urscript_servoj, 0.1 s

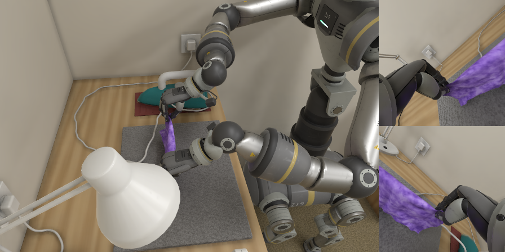R joints 82 4 -93 81 27 -77 86, 628 115 1043, 26 -1 -97, 97 0 26, 0, tips 12 30 103, 18 39 105, 3 37 105, -11 38 102, -24 40 92. L joints 35 47 -23 97 36 -59 23, 640 330 1032, 26 -1 -96, -96 1 -26, 0, tips 13 -28 104, 18 -39 104, 4 -36 105, -11 -38 102, -23 -40 92. Torso joints 308. Camera 642 781 1633, -9 -72 -69, -99 12 1
servoj([1.4394, 0.0709, -1.6206, 1.4162, 0.4789, -1.3513, 1.5085]) # right
rq_move(255) # right
set_thumb([0.012, 0.030, 0.103]) # right
set_index([0.018, 0.039, 0.105]) # right
set_middle([0.003, 0.037, 0.105]) # right
set_ring([-0.011, 0.038, 0.102]) # right
set_little([-0.024, 0.040, 0.092]) # right
servoj([0.6056, 0.8211, -0.3956, 1.6877, 0.6266, -1.0223, 0.4008]) # left
rq_move(255) # left
set_thumb([0.013, -0.028, 0.104]) # left
set_index([0.018, -0.039, 0.104]) # left
set_middle([0.004, -0.036, 0.105]) # left
set_ring([-0.011, -0.038, 0.102]) # left
set_little([-0.023, -0.040, 0.092]) # left
set_torso([0.308])

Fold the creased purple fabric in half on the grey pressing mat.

servoj([1.4364, 0.0713, -1.6220, 1.4204, 0.4755, -1.3539, 1.5121]) # right
set_thumb([0.016, 0.052, 0.094]) # right
set_index([0.016, 0.025, 0.097]) # right
set_middle([0.005, 0.032, 0.101]) # right
servoj([0.5971, 0.8221, -0.3944, 1.6918, 0.6228, -1.0183, 0.4043]) # left
set_thumb([0.015, -0.051, 0.094]) # left
set_index([0.016, -0.025, 0.097]) # left
set_middle([0.004, -0.032, 0.101]) # left
set_little([-0.023, -0.041, 0.092]) # left
